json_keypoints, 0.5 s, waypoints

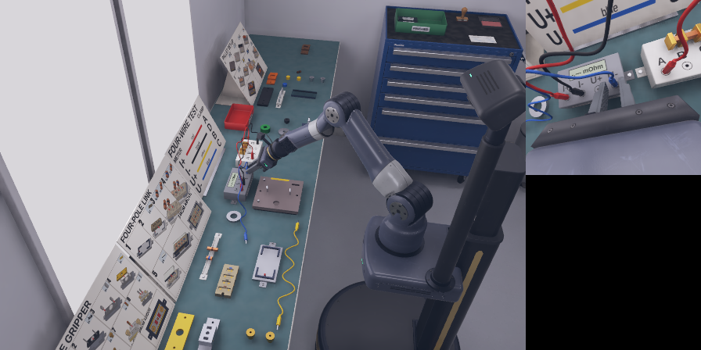R 645 -310 66, 71 0 -71, 0 -100 0, 22. Base. Camera 306 1166 1335, 14 -74 -65, -98 -19 0
{"arm": {"points": [560.6, -309.6, 151.2, 645.3, -289.0, 66.2, 645.3, -330.8, 66.2]}, "base": [0.0, 0.0, 0.000]}

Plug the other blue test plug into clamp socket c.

{"arm": {"points": [530.2, -296.7, 195.3, 608.5, -266.7, 104.5, 602.5, -325.2, 99.2]}, "base": [0.0, 0.5, 0.000]}
